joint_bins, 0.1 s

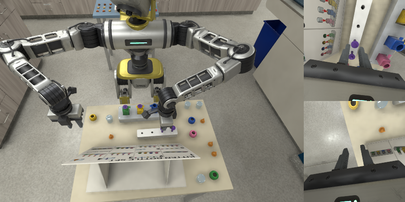R joints 98 65 -98 114 -87 88 -133, 397 -283 985, 0 0 -100, -2 100 0, 34. L joints 105 30 -115 110 -83 70 -14, 396 98 942, 0 0 -100, -100 -1 0, 24. Torso joints 432. Base. Camera 747 8 1614, -59 6 -81, 7 100 2

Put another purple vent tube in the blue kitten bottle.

128 128 128 128 128 128 128 78 128 128 128 128 128 128 128 57 128 128 128 128
